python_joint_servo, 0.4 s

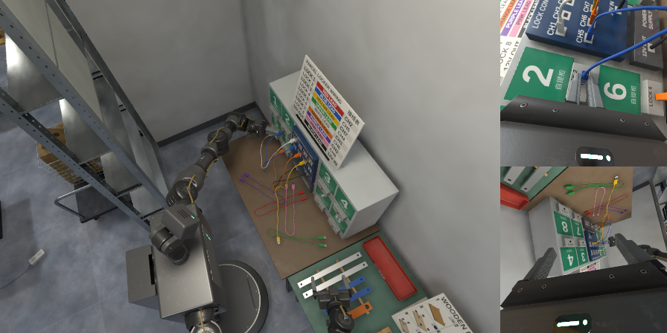R joints 79 56 -81 109 -40 16 70, 541 -171 319, 18 80 -57, -98 22 0, 110. L joints 50 56 -52 14 -49 82 111, 578 630 242, 80 -60 1, 0 -1 -100, 12. Torso joints 843. Base. Camera 308 -339 1643, 5 50 -86, 96 -26 -10
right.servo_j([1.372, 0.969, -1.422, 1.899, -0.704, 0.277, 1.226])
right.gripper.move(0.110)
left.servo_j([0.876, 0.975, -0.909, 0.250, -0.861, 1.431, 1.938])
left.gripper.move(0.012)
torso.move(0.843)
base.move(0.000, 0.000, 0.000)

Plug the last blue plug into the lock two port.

left.servo_j([0.869, 0.972, -0.912, 0.261, -0.768, 1.428, 2.025])
left.gripper.move(0.000)
